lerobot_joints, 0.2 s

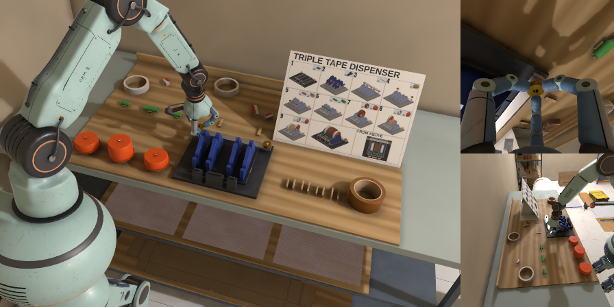R joints 25 35 109 21 21 -51, 460 -204 53, 19 -1 -98, 97 12 19, 22, tips 0 -21 131, 16 8 132, -17 8 132. Torso joints 280. Base. Camera -607 -635 1035, 69 21 -69, 32 -95 3
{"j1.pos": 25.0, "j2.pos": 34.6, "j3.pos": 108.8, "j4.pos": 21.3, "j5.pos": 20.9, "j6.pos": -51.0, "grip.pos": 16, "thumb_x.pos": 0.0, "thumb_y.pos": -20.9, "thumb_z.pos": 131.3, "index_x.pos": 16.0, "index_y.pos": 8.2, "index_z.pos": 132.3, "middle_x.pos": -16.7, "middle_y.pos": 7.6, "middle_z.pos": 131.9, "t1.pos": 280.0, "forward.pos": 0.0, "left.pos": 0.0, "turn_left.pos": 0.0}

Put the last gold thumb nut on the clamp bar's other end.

{"j1.pos": 25.0, "j2.pos": 34.7, "j3.pos": 108.7, "j4.pos": 21.4, "j5.pos": 20.8, "j6.pos": -51.1, "grip.pos": 5, "thumb_x.pos": 0.0, "thumb_y.pos": -17.3, "thumb_z.pos": 129.6, "index_x.pos": 12.7, "index_y.pos": 5.2, "index_z.pos": 130.3, "middle_x.pos": -13.2, "middle_y.pos": 3.6, "middle_z.pos": 128.6, "t1.pos": 280.0, "forward.pos": 0.0, "left.pos": 0.0, "turn_left.pos": 0.0}
